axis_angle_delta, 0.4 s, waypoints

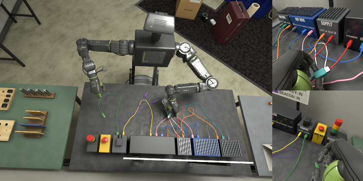R 361 -348 230, 4 38 -93, 100 -7 1, 4, tips 17 33 106, 18 61 108, 6 44 74, -10 40 66, -21 39 59. L 464 157 72, 33 -23 -92, -61 -79 -2, 5, tips 17 -32 107, 18 -60 109, 7 -45 65, -10 -42 58, -21 -41 53. Base. Camera 778 -172 1258, -40 5 -92, -1 100 6

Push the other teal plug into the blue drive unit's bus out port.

right thumb: 0.0 0.0 0.0; index: 0.0 0.0 -0.1; middle: 0.0 0.0 0.0; ring: 0.0 0.0 0.0; little: 0.0 0.0 0.0
left position: -1.9 -6.5 -5.0; rotation: -0.03 0.08 -1.00 13.7; gripper: 0.0; thumb: 0.1 -0.4 -0.2; index: 0.1 0.7 -0.4; middle: 0.0 0.0 0.1; ring: 0.0 0.0 0.0; little: 0.0 0.0 0.1
base: 0.0 0.0 0.0
